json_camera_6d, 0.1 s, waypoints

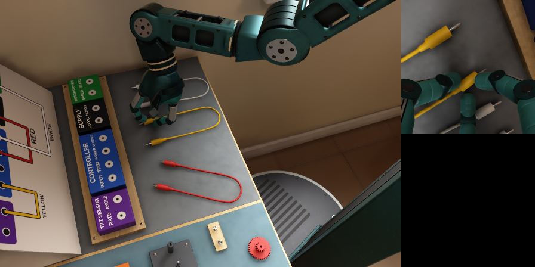R -119 -41 879, -31 57 76, -74 -65 18, 19, tips 0 -18 153, 15 9 152, -15 9 153. Base. Camera 757, 6 -52 -85
{"arm": {"position": [-0.119, -0.041, 0.879], "rotation": [-0.595, 0.504, -0.627, -0.740, -0.647, 0.182], "gripper": 0.019, "thumb": [0.000, -0.018, 0.153], "index": [0.015, 0.009, 0.152], "middle": [-0.015, 0.009, 0.153]}, "base": [0.000, 0.000, 0.000]}

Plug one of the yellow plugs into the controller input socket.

{"arm": {"position": [-0.122, -0.037, 0.883], "rotation": [-0.593, 0.509, -0.624, -0.740, -0.650, 0.174], "gripper": 0.020, "thumb": [0.000, -0.018, 0.153], "index": [0.018, 0.010, 0.154], "middle": [-0.016, 0.009, 0.153]}, "base": [0.001, 0.000, 0.000]}
